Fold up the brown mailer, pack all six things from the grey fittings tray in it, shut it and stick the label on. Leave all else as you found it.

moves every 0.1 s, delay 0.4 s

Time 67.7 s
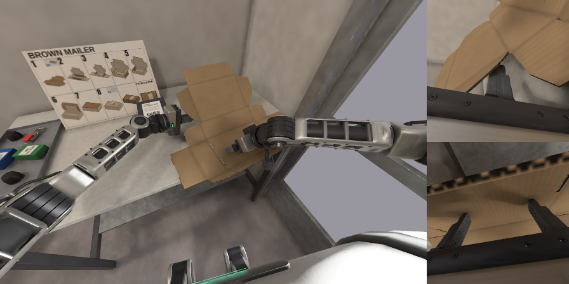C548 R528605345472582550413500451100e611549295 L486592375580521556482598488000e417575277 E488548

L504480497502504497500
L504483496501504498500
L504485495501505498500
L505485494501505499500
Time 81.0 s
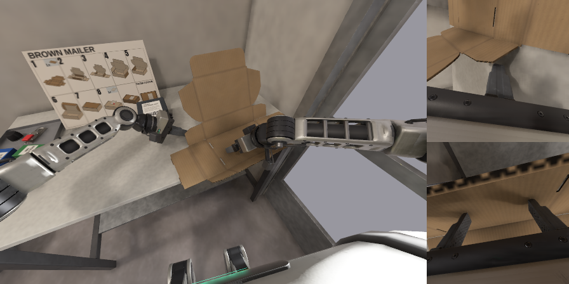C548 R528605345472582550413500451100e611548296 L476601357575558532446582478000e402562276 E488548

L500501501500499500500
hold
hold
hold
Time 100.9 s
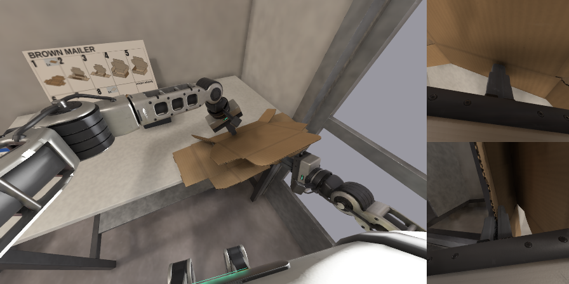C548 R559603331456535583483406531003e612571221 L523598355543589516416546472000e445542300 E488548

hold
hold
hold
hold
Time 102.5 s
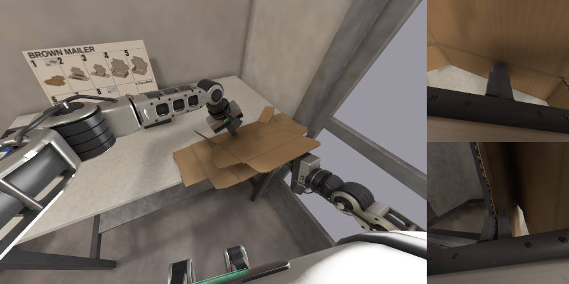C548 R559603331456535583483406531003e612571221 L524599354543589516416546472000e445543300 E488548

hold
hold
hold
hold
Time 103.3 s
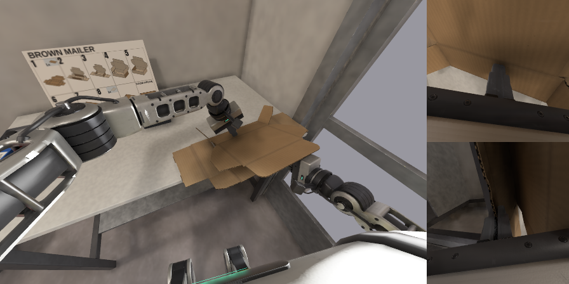C548 R558603331456535583483406531003e612571221 L524599354543589516416546472000e446543300 E488548

hold
hold
hold
hold
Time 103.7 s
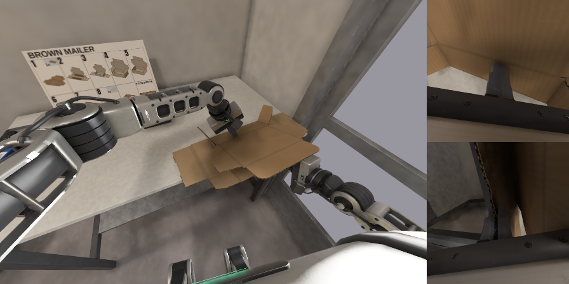C548 R558603331456535583483406531003e611571220 L525600354543589516416546472000e446543300 E488548

hold
hold
hold
R494501503500499500500 L504501498500501497500e497500500
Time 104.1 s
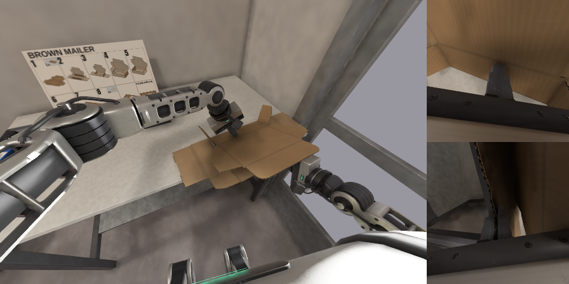C548 R558603331456535583483406531003e611571220 L525600354543589516416546472000e446543300 E488548

R494500503499499499500e501502506 L501497500500502495500
R495499503498499498500 L497493501501503493500
R497499503497499498500 L494490502501504492500
R498499502496499497500 L491490503502504492500
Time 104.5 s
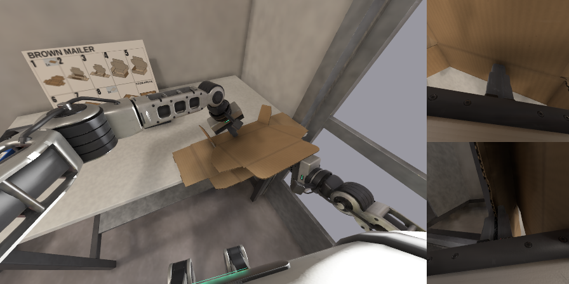C548 R558603331456535583484406531003e611571220 L525600354544588516416547472000e445543300 E488548

R499498502494500496500 L490491504502504493500
R499498502492501495500e496509506 L488493503502504492500
R500498502491501494500 L488494502502504492500
R499498503488500493500 L487496501502505491500
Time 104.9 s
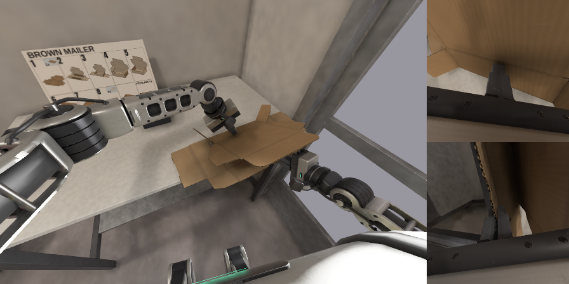C548 R557603331456541580480409536003e613571223 L523596355554583515420556478000e439544299 E488548

R499497503486500492500 L487496501502506490500
R499497503485501491500 L487497500501506490500
R498497503486501491500 L488497500501505491500
R499497503488500492500 L490498501501504493500
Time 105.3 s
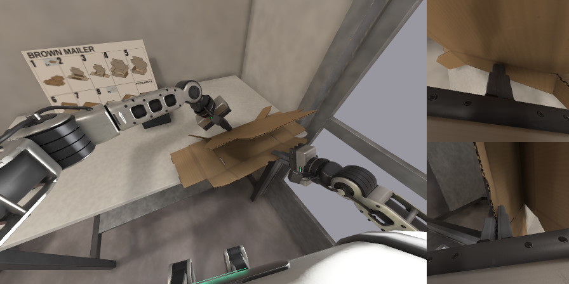C548 R556602332459555573474417549003e613573229 L518593356564575514426566484000e432548297 E488548

R500498502491500494500 L493499501501503495500
L496499500
L499500499500501499500
R501501500500500499500
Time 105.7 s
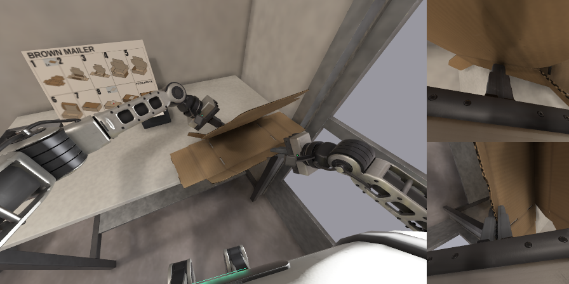C548 R556600333467573559465432564003e618571244 L513592356575566510435575491000e427553294 E488548

hold
hold
hold
hold
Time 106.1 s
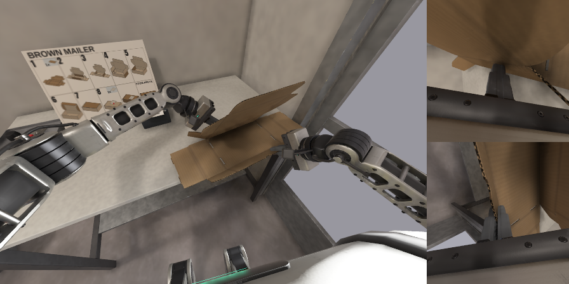C548 R556600333469576556464435567003e619570248 L512591356576564509437577492000e426554293 E488548

L501499499
hold
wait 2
L499501500503504500500
L497502500505507500500
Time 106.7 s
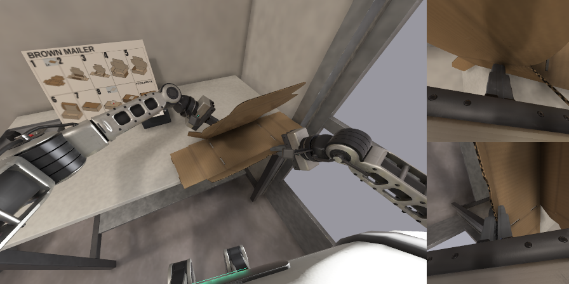C548 R556600333469576556464436567003e619570248 L512591356576564509436577493000e426554293 E488548

R500500500 L494502500507510499500
R500500500499500498500 L492501500508512499500
L491501501508512498500
R500500501499500498500 L491501501507512498500
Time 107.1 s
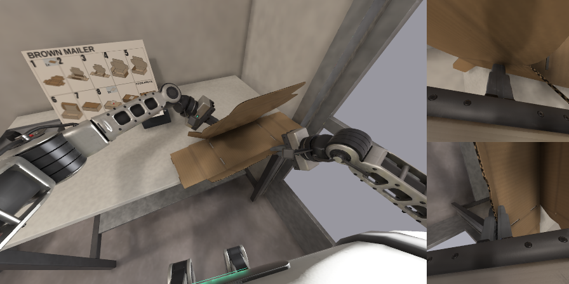C548 R556600333468576556464436567003e619570248 L511591356577564508436577499000e427555293 E488548

R500500501499500498500 L491501500506509499500
R500500501498500498500 L491501500504507499500
L491501500501503498500
R500500501498501498500 L491501501497500498500
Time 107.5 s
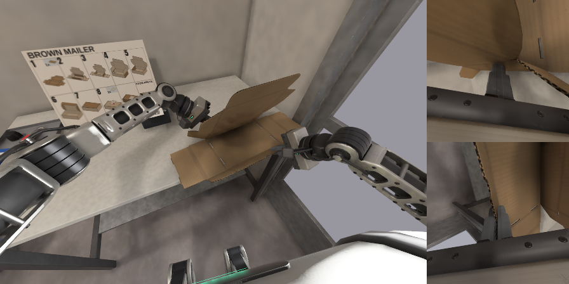C548 R556599333469578555463437568003e619570249 L508592356579561501440578519000e428556293 E488548

R500500501497501497500 L491500500494498498500
R500500501496500497500 L491500501492496498500
R500500501495500496500 L490501501490495498500
R499500502494500496500 L490501501490495498500
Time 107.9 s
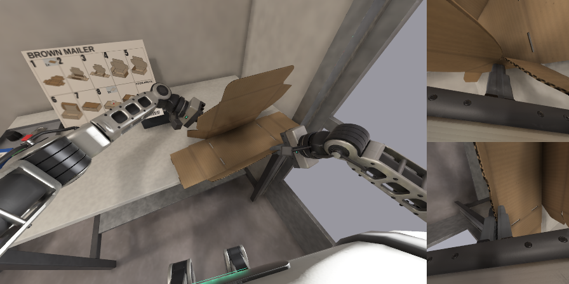C548 R555599334470580553462440570003e619569252 L504592356581559498443579523000e427557293 E488548

R499499502493500495500 L490501501492495498500
R499499502493500495500 L490502501495495498500e492500497
R500499502493500495500 L489503502497496498500
R500499501493500495500 L489504504499496498500
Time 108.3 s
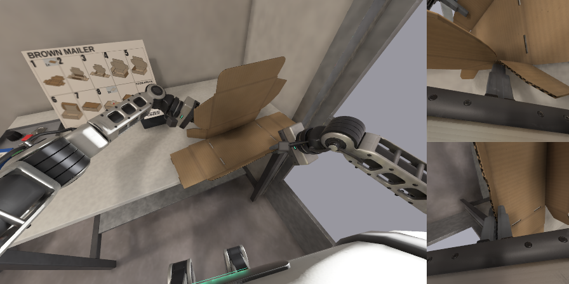C548 R555599334474584547460446574003e620567259 L500592356583556495444583509000e427557292 E488548

R500499501493500495500 L488506505500496498500
R499499502493500495500 L488506505500496498500
R499500502494500496500 L488506505500495499500
R499500502494500496500 L488506504501495499500
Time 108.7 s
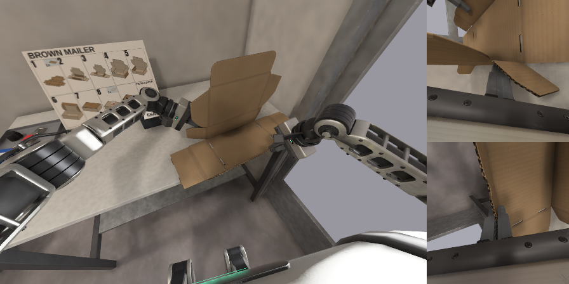C548 R555599335479590537457457580003e618567267 L495594357585553498447585501000e424558291 E488548

R499499501494500496500 L489504502501495500500
R499499501495500496500 L490503500500494500500
R499500501495500496500 L490502498499492501500
R499500502495500497500 L490502497500492501500
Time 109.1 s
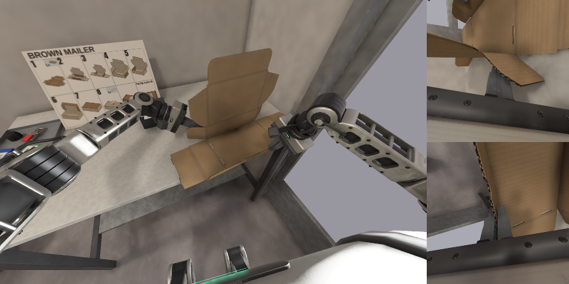C548 R554598336484595528455468583003e615568274 L490596359586552504448586498000e421560289 E488548

R499500501496500497500 L491501498500492501500
R500500501 L492501498499492502500
L493500497500493501500
L495499498500495501500
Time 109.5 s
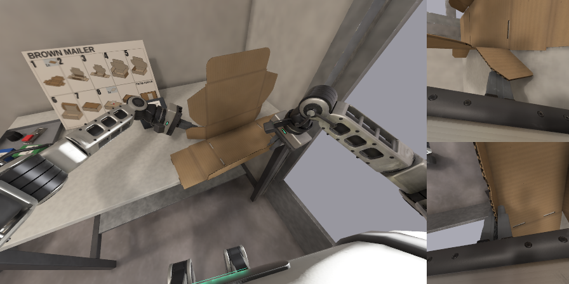C548 R554598336488597520454476586003e611569280 L486597359584553513448585492000e414562285 E488548

L497500499
R500500500499500499500
hold
hold
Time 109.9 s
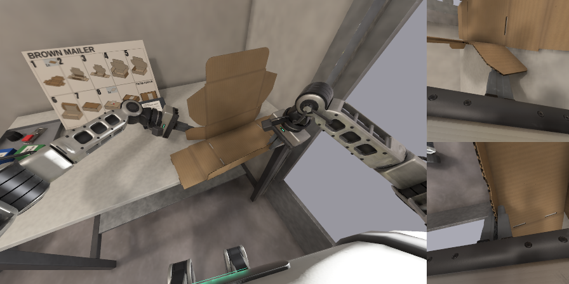C548 R554598337489598519454478586003e610569281 L483597358581554521448584486000e408562281 E488548

L500500494500497500500e491498495
L499501488500495500500
L497502483500493500500
L498502480500492500500
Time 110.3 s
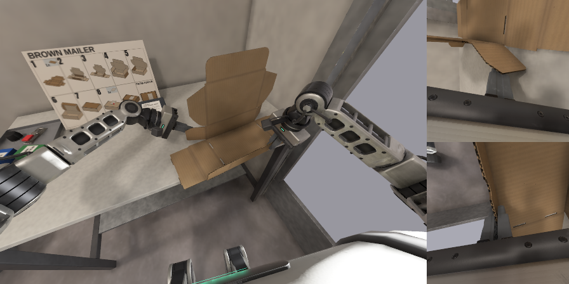C548 R554598337490598518454479586003e610569281 L483597358581555521447584486000e408562281 E488548

L501501481500492500500
L504501483500492500500
R501501500 L508500485500492500500
L510500486499492501500
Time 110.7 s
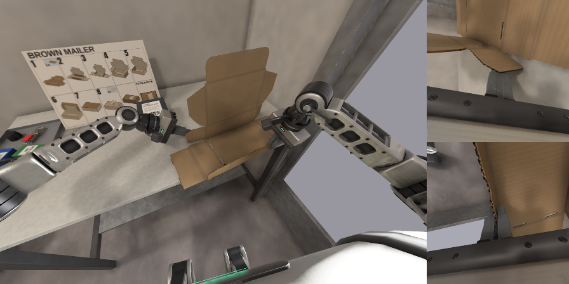C548 R554598337490598518454479586003e610569281 L482598351579555529449584481000e400562275 E488548

R501500500500500499500 L512501488499493501500
L512501489499493502500e498492503
R500500500 L513500490499492502500
L514499493498491502500
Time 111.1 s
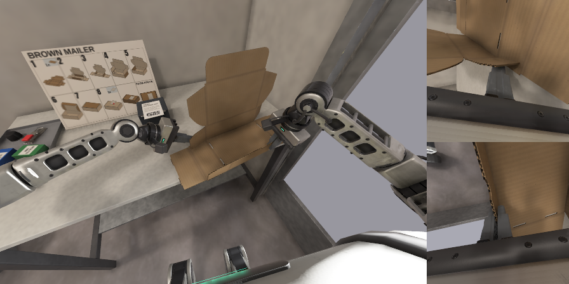C548 R554598337489598518453479586003e610569281 L485598345574555538451583475000e395559271 E488548

L516499495497491502500
L518498498497491502500
L519498500498491503500
L519498502498490503500
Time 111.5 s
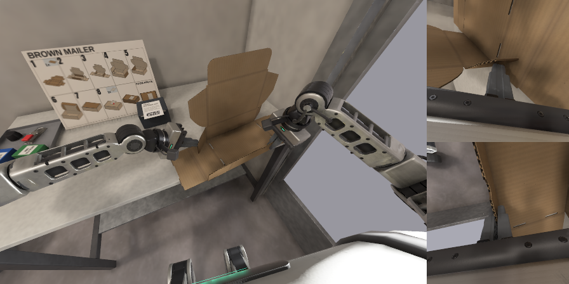C548 R554598336490598518453479586003e610569281 L490598341567558546452581468000e396559272 E488548

L517498503497490503500
L516499505497490502500
L515500508498490502500
L514500510498490502500e522503514
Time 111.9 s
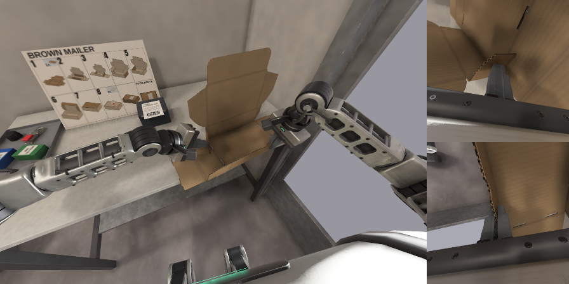C548 R554598336490598518453479586003e610569281 L498597340558563552453578458000e403564276 E488548

L512500511497491502500
L510500511498492502500
L508500509498493502500
L505500507499495501500
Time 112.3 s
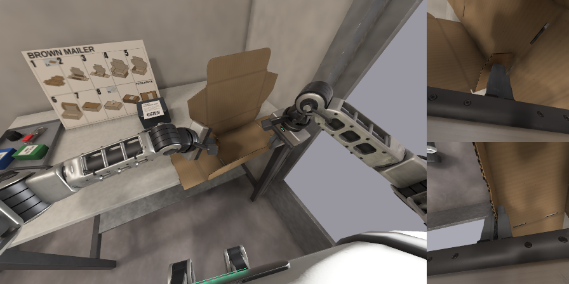C548 R554598336490598518453479586003e610569282 L504597343548566558458575449000e413567281 E488548

L503500504
L501500501500499500500
hold
hold
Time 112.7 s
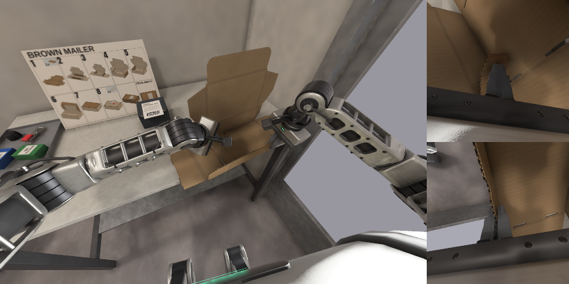C548 R554597337490598518453479586003e610569282 L508596347540569560462572442000e420567285 E488548

L497500495500502500500
L493499488500505500500
L488498481500506499500
L485498477501507499500
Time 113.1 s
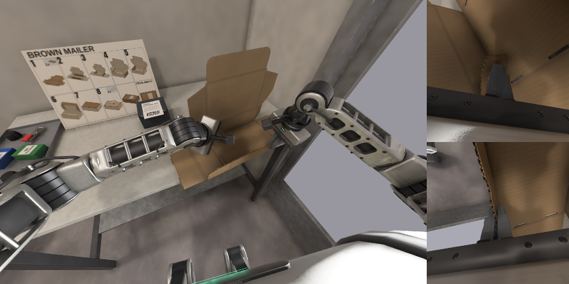C548 R554597337490598518454479586003e610569282 L508596347539569560462572442000e421567285 E488548

L484498474501508499500
L484499472501509500500e472494483
L484500470501509500500
L483501467501509499500
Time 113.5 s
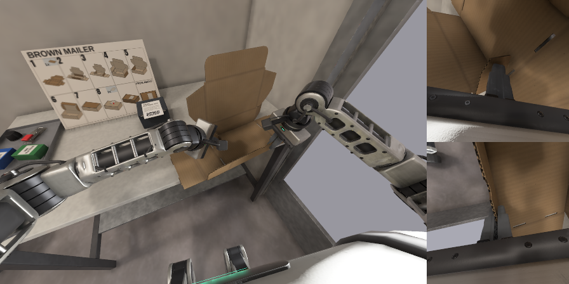C548 R554597336490598518454479586003e610569281 L503596340545569558458573446000e413567281 E488548

L483501464500509499500
L483501463500509499500
L489501465501508499500e477492476
L496502468501508499500
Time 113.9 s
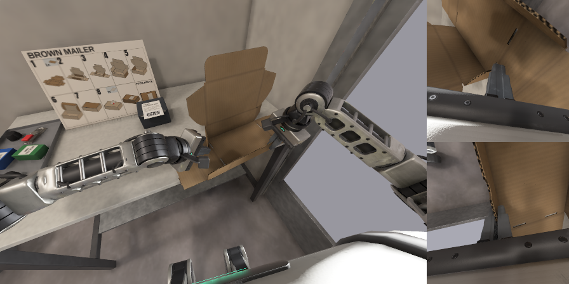C548 R554598336490598518453479586003e610569281 L496596327552567552452574453000e401566272 E488548

L505501470501508499500
L511500472500508498500
L513501476500508499500
L513502482500507499500
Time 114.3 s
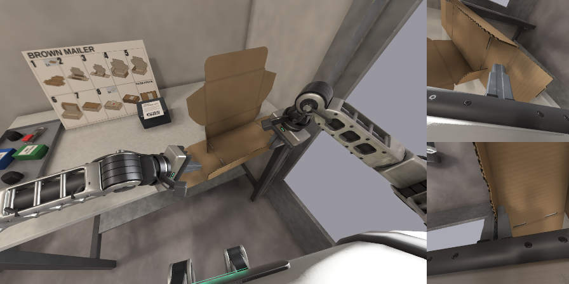C548 R554598337490598518453479586003e610569281 L491596312559566546448575460000e391563262 E488548

L514502491500506499500
L514501498500504500500
L514501503500503500500
L513501504500503500500
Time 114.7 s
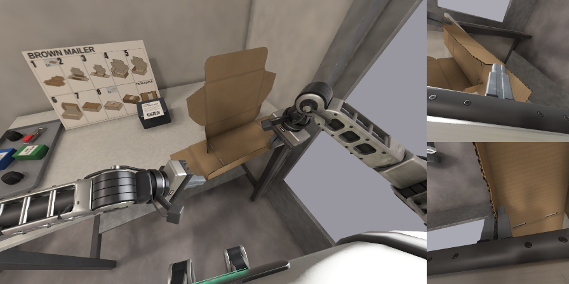C548 R554598336490598518453479586003e610569281 L496597302565564540445577467000e391565260 E488548

L507501506
L502501507500502500500e501495508
L498501509
L497500511500501500500
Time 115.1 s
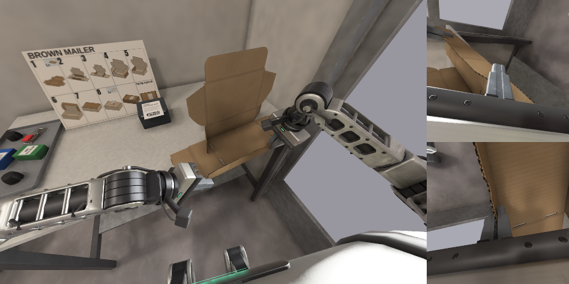C548 R554598336490598518453479586003e610569281 L502597302568564536443577470000e395567264 E488548

L497498514500501500500
L497498518500502501500
L497497520500502501500
L497496521500502501500
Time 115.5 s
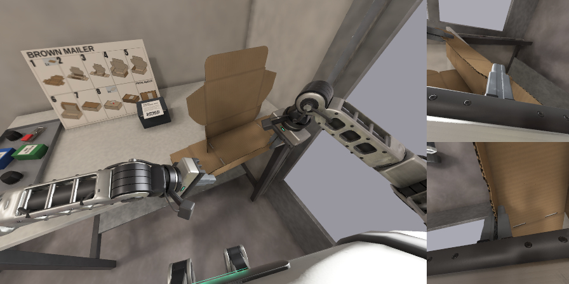C548 R554597336490598518453479586003e610569282 L502597306568564535443577471000e395564267 E488548

L497496518
L497497514500501501500
L498498508e500492504
L499500503500500500500
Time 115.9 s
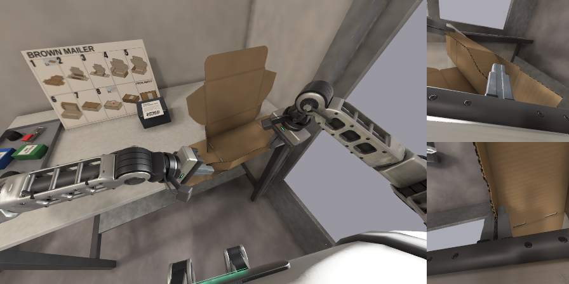C548 R554597337490598518454479586003e610569282 L501596314569565533441576472000e396560271 E488548

hold
hold
hold
hold
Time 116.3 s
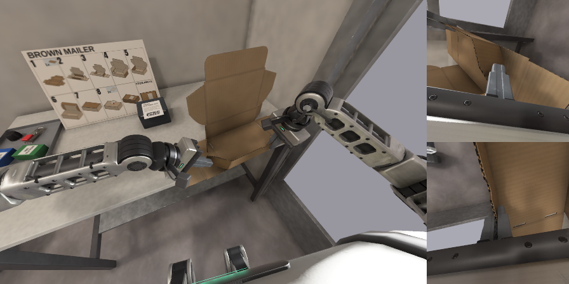C548 R554598337490598518454479586003e610569281 L500595318569565532440576473000e396558273 E488548

L499499501
hold
hold
hold
hold
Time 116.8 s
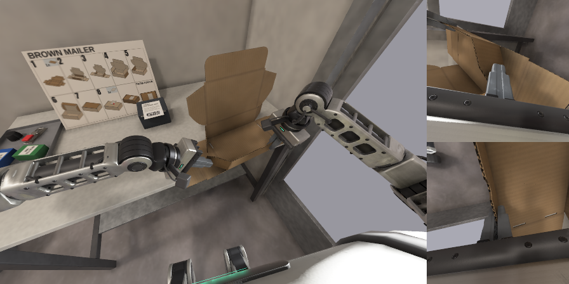C548 R554598337490598518454479586003e610569281 L500595317569565532440576473000e396558272 E488548

L503500507
L507499513499501501500
L511498518
L513497519499502502500
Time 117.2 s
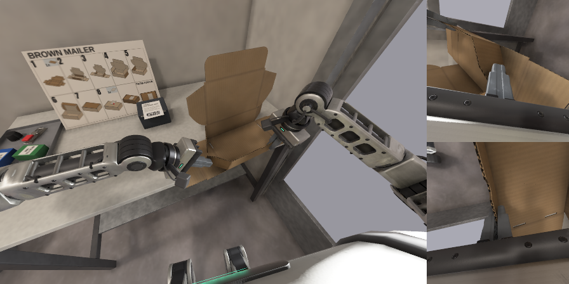C548 R554598337490598518454479586003e610569281 L500595318569565532440576473000e396558272 E488548

L514498516499502502500
L515498512500503502500
L517499509500504502500
L519500507499505502500
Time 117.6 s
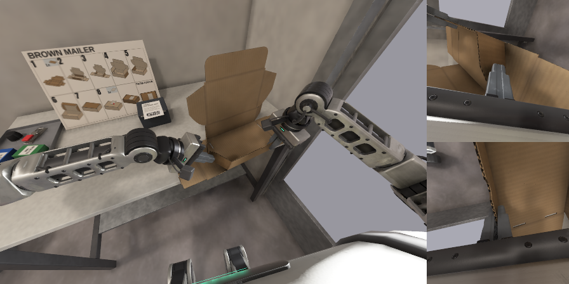C548 R554598337490598518454479586003e610569281 L503595323568567530439575473000e401556278 E488548

L520501505499506502500
L520501504499507502500
L516501503500506502500
L512501502500505501500
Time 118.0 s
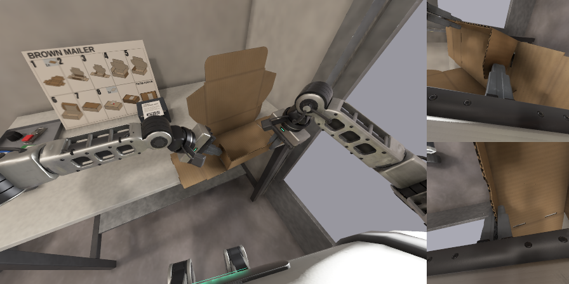C548 R554598337490598518454479586003e610569281 L510594328567569526435572475000e409555285 E488548

L507500501
hold
L500500500
L500500500500500500500
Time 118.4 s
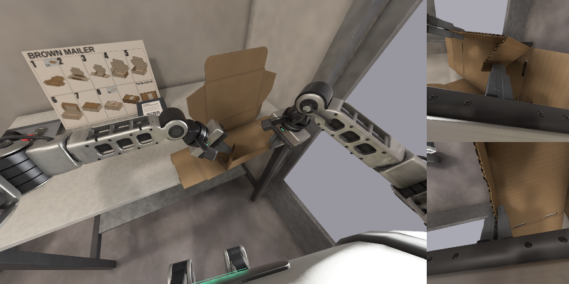C548 R554598337490598518454479586003e610569281 L518595330567572519431570481000e416555289 E488548

hold
hold
hold
hold
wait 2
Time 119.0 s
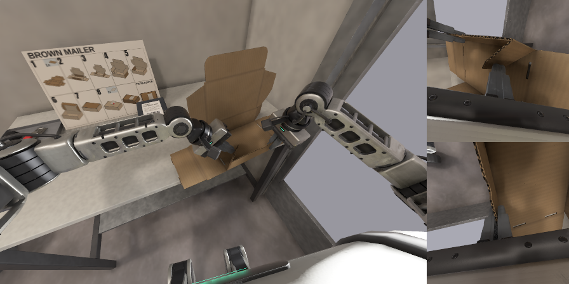C548 R554598337490598518454479586003e610569281 L519595330568572518431570482000e417555289 E488548

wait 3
L496500499500499500500e495496500
L490499498500498500500
L481498497500495499500
L474496495500493499500
L470497492501492498500
L469498490501492498500
L470500485501492497500
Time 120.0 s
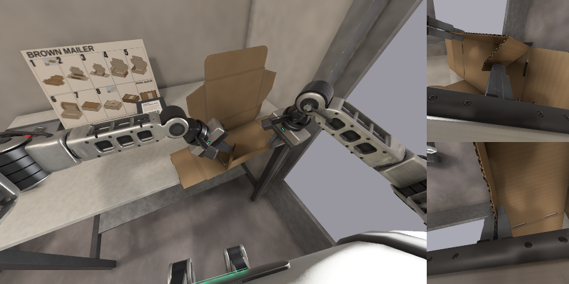C548 R554597336490598518453479586003e610569281 L515593329567571520432570479000e412553288 E488548

L473501481502491496500
L476502476502490495500
L478502472503490495500
L480501471503491495500
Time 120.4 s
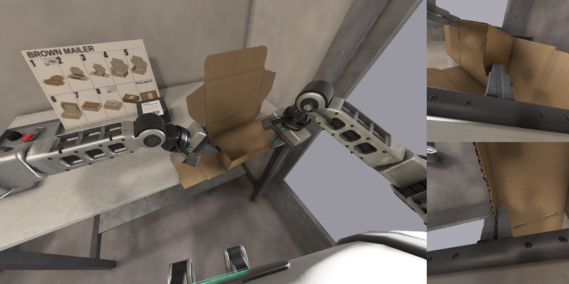C548 R554597336490598518453479586003e610569282 L502592325566569529437573472000e400554278 E488548

L483502471503491495500
L485506469503491495500
L487509469504491495500
L490513474504492495500
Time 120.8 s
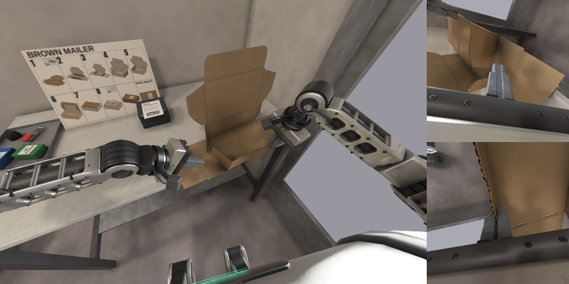C548 R554597337490598518454479586003e610569282 L492593314566562542447578467000e389559263 E488548

L493517481503493496500
L496521490503493497500e503514474
L499524496503493497500
L501527499503494498500
